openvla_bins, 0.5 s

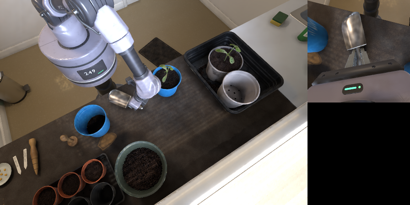R -114 7 853, -37 27 89, 45 -79 42, 17. Camera 1712, -4 -40 -92

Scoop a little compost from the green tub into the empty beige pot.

137 122 93 126 132 115 0
